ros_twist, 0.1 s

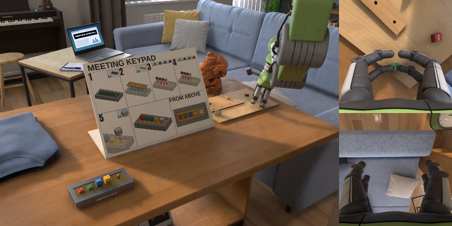R 388 -734 208, 0 0 -100, 0 100 0, 126, tips 18 -74 147, 18 74 147, -18 74 147, -18 -74 147. L 442 -99 15, 17 15 -97, 64 -77 0, 7, tips 18 12 131, 18 -11 131, -18 -14 132, -18 14 132. Base. Camera -363 841 574, 75 -48 -46, -53 -85 1

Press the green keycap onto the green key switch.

right_twist: {linear: {x: 0.000, y: 0.000, z: 0.000}, angular: {x: 0.00, y: 0.00, z: 0.00}}
right_gripper: {position: 0.126}
right_thumb: {thumb_x: 0.000, thumb_y: 0.000, thumb_z: 0.000}
right_index: {index_x: 0.000, index_y: 0.000, index_z: 0.000}
right_middle: {middle_x: 0.000, middle_y: 0.000, middle_z: 0.000}
right_ring: {ring_x: 0.000, ring_y: 0.000, ring_z: 0.000}
left_twist: {linear: {x: 0.000, y: 0.000, z: 0.000}, angular: {x: 0.00, y: 0.00, z: 0.00}}
left_gripper: {position: 0.000}
left_thumb: {thumb_x: 0.000, thumb_y: -0.014, thumb_z: 0.000}
left_index: {index_x: 0.000, index_y: 0.014, index_z: 0.000}
left_middle: {middle_x: 0.000, middle_y: 0.000, middle_z: 0.000}
left_ring: {ring_x: 0.000, ring_y: 0.000, ring_z: 0.000}
cmd_vel: {linear: {x: 0.000, y: 0.000}, angular: {z: 0.00}}
